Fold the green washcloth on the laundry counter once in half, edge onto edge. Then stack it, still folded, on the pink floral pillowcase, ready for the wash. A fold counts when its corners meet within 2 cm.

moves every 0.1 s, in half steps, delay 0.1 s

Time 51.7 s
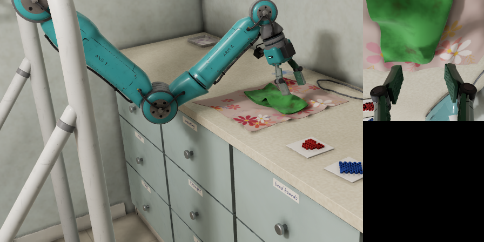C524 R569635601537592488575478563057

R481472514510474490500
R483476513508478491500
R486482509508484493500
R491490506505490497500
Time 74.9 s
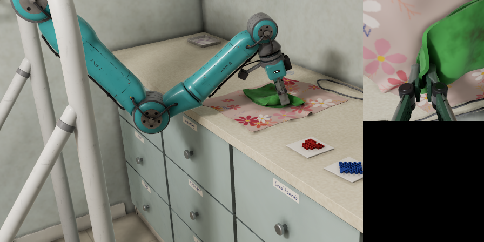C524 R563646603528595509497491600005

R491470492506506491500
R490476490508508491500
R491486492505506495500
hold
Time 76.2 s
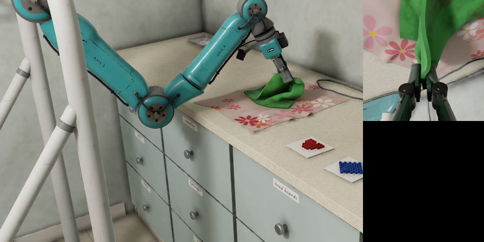C524 R568630610542591498525490596005

R529508547497534503500
R525520546497534503500
R521530543497532505500
R521542537498528510500
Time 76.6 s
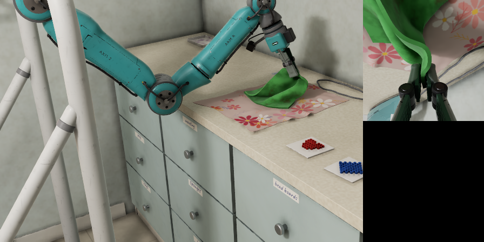C524 R575633621537592486549493587005

R519548528499524512500
R512546519499518512500
R506536511500510508500
R501518504501504504500
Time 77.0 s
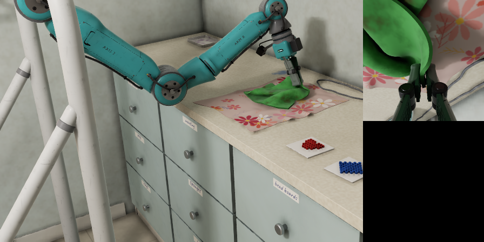C524 R579644626526595480563500578005

R498504502502502502500
R498498500
hold
hold
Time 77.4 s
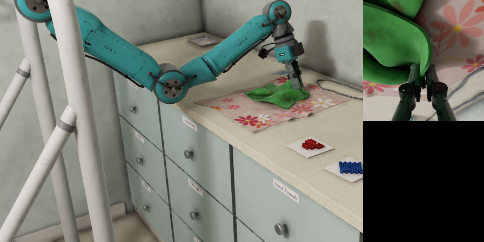C524 R579646627524595480564500577005

hold
R498496500500500500512
hold
R500498500
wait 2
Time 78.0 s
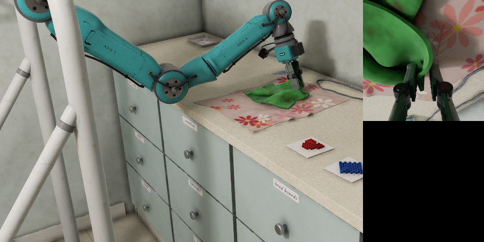C524 R579646627524595480564500577017

hold
R500496502500500500512
R503496505
R506496509500500498512
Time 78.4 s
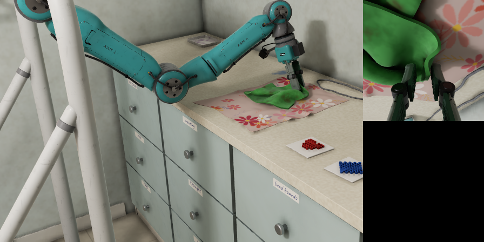C524 R579646627523595480564500577029

R511496515
R514492519500500500500
R516486520
R513474517503496497500
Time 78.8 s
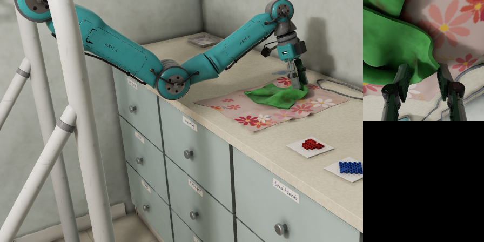C524 R582645631524595480564500577037

R505460507504488491500
R497454497504478489500
R491456492502472490500
R485462474501470494500
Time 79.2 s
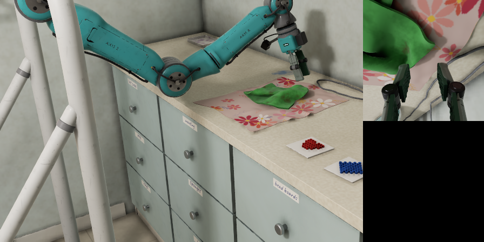C524 R583637632532594486554494584037

R472468451499468496500
R461478434499466496500
R458486428498464498500
R458498428498464500500
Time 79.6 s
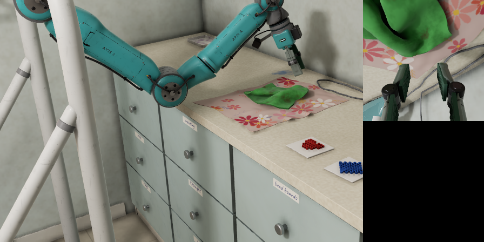C524 R577631621538592494531493595037

R459510432497466503500
R462524437495468505500
R467538442492470507500
R473544453492476509500
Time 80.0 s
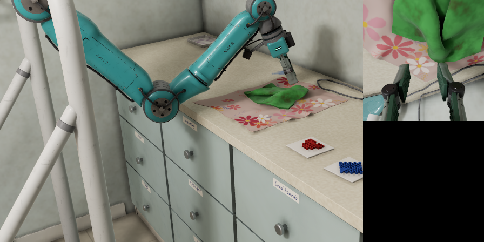C524 R568635606537593501505497600037

R483544472495486513500
R492532488498494512500
R497512495
hold
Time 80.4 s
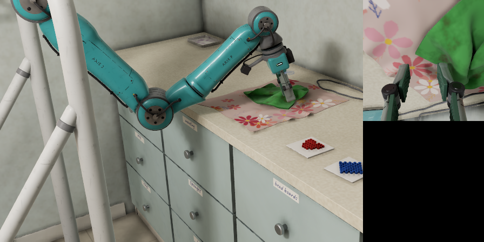C524 R566643601529596502495500600037

hold
hold
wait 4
R495506503502490502500
R495516503503482507500
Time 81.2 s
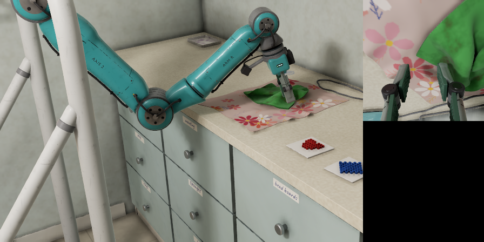C524 R566643601529596502494500600037

R496522501501486506500
R496522499501492506500
R496518499
R498512500500500500489
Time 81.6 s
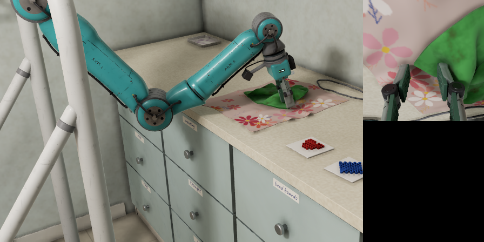C524 R565649601524597505485498599037

R498506502498500500500
R498500502496500499480
R497500503
R497502505498500500490
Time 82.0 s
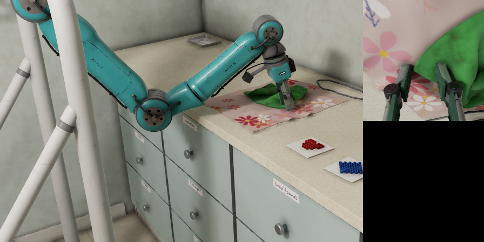C524 R565649602524597504485500599020

R496502507498500500491
R496502511500500500491
R496502509500502500495
R496502509
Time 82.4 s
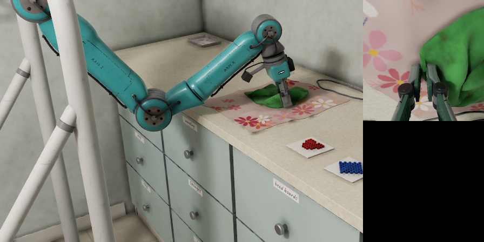C524 R565649604524597504485500599004

R496500507
R497500505
hold
hold
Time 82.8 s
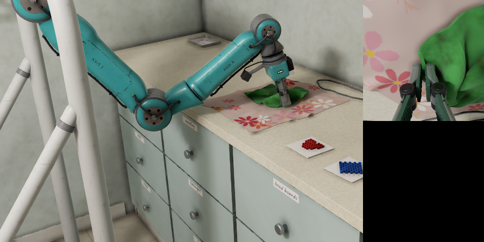C524 R564649605524597503486500599003

hold
R497484497503502497500
R493468492508506493500
R491462486512514490500
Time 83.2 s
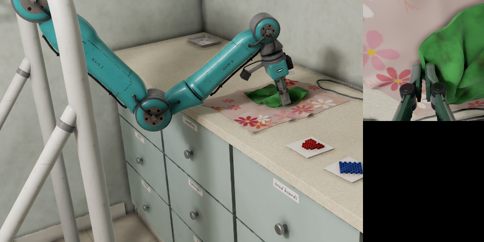C524 R564646604527596505488498599003

R487464477514522491500
R485470474516528491500
R483480474518530492500
R483490474518528494500
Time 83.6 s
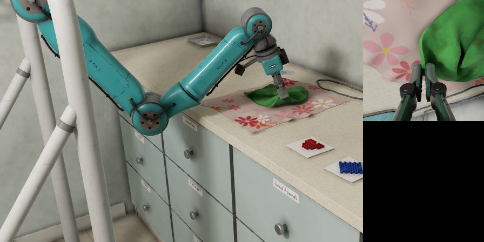C524 R561640599535593511507486599003

R483496476518528494500
R482502478516528493500
R485502483514524493500
R490502490509514496500
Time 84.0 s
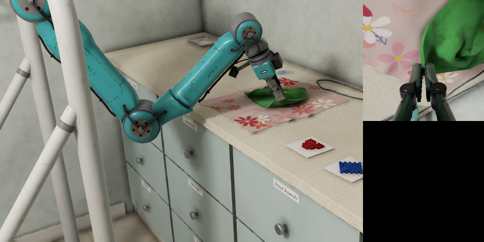C524 R558641594542589514526473593003

hold
hold
hold
R496504491504502499500
R494510482509504498500
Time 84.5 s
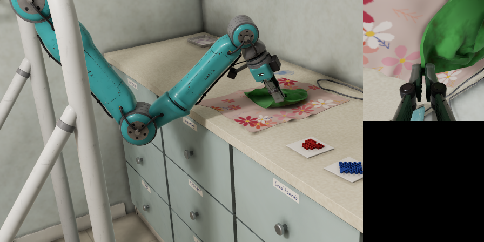C524 R558641594543589515527471592003

R492514478509504498500
R494516478506502499500
R494520482506502501500
R495518487504502501518
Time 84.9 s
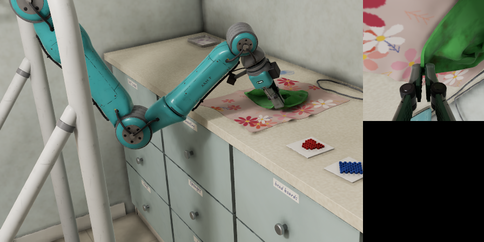C524 R556645589544588519529466589003

R495508493
R497498495500500500526
R498492498
R497488497500502500514
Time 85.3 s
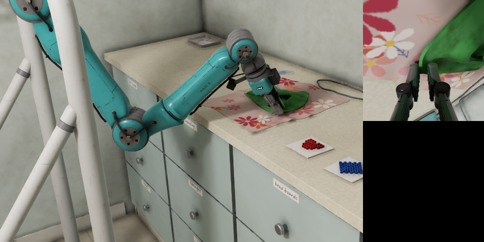C524 R556647588544588520530465589026

R495482495
R495476493
R502460502494504499500
R511448517488510499503
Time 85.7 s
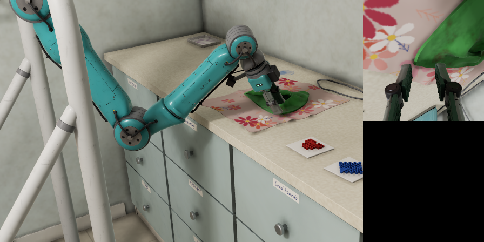C524 R556643587544588519531465588032

R525448538487520503500
R535456555489526506500
R545466569492530509500
R550476574494532511500
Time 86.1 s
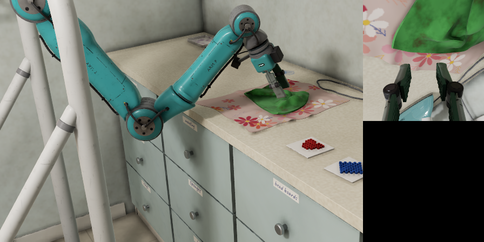C524 R562633596543590504546474585035

R549488578494532511500
R547498577496532509500
R547506577498532510500
R545514575498532510500
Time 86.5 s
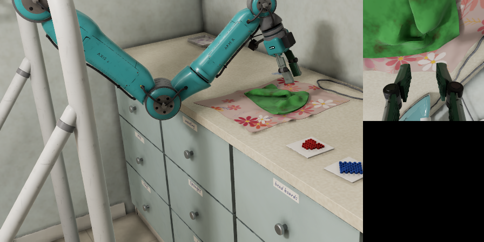C524 R574631613534593491568482571035

R540526564499528514500
R531534547501522516500
R521536527503514515500
R511534515503506513500
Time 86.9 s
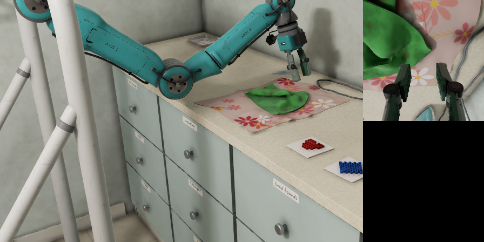C524 R582638626521597484582492556035

R503522503503502507500
R500506500
hold
hold
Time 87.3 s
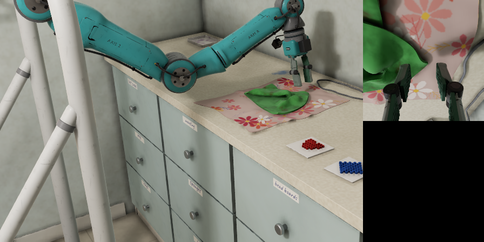C524 R583642628516598485584495555035

hold
hold
R498498498
R499498496
hold
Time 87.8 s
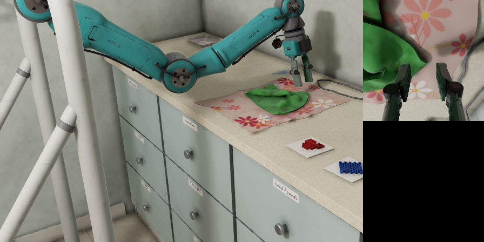C524 R583642627516598485584495555035

hold
hold
R500506492501506504500
R501518484502510511500
R501522486502508509500
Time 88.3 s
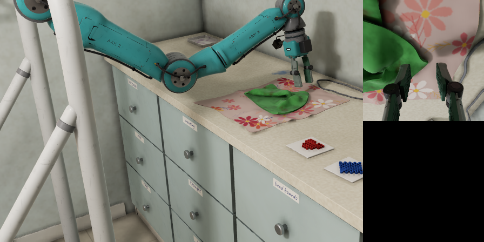C524 R584644626513598485585497552035

R500524492501506504500
R497524495
R497518497500502502492
R498508500500500500500
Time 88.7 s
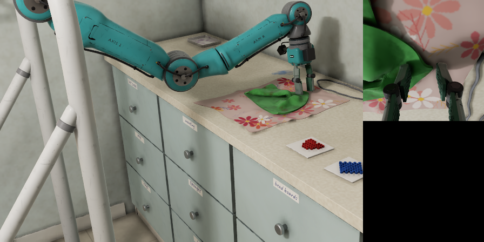C524 R584650624509598485587500549035

R496502499500500500483
R495502497
R493502496500500498476
R491504494
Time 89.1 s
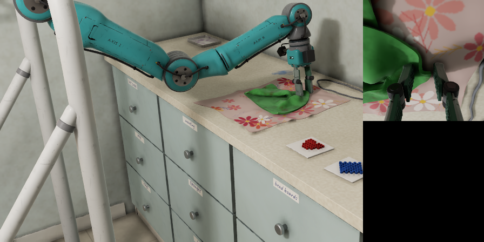C524 R583649624508599485587501549014

R491502494500500500495
R489502494500500500500
R489502494
R489502494
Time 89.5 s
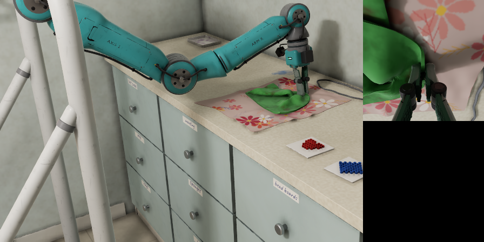C524 R582650623509599485587500549004

hold
R495502497500500500490
hold
hold
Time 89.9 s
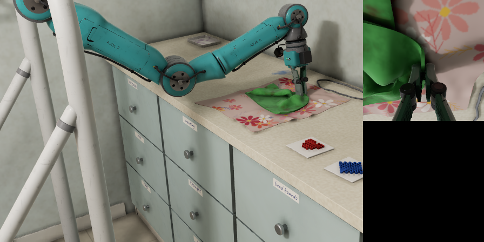C524 R581650622508599485587500549003

hold
R495482495498498498500
R491462492493498492500
R489450485487498485500
